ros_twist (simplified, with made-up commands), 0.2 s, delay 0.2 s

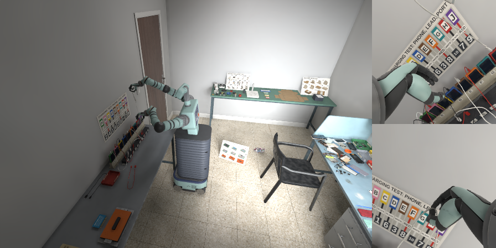R 618 94 1382, 39 37 -84, 92 -7 39, 0, tips 15 32 90, 16 43 92, 6 38 54. L 501 235 1146, 34 -1 -94, -94 1 -34, 28, tips 12 -18 104, 17 -59 105, 4 -60 105. Base. Camera -277 1710 2147, 16 -82 -55, -98 -19 -1

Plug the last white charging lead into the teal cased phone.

right_twist: {linear: {x: 0.000, y: 0.000, z: 0.000}, angular: {x: 0.00, y: 0.00, z: 0.00}}
right_gripper: {position: 0.000}
right_thumb: {thumb_x: 0.000, thumb_y: 0.000, thumb_z: 0.000}
right_index: {index_x: 0.000, index_y: 0.000, index_z: 0.000}
right_middle: {middle_x: 0.000, middle_y: 0.000, middle_z: 0.000}
left_twist: {linear: {x: 0.000, y: 0.000, z: 0.000}, angular: {x: 0.00, y: 0.00, z: 0.00}}
left_gripper: {position: 0.029}
left_thumb: {thumb_x: 0.000, thumb_y: 0.000, thumb_z: 0.000}
left_index: {index_x: 0.000, index_y: 0.000, index_z: 0.000}
left_middle: {middle_x: 0.000, middle_y: 0.000, middle_z: 0.000}
cmd_vel: {linear: {x: -0.009, y: -0.188}, angular: {z: 0.01}}
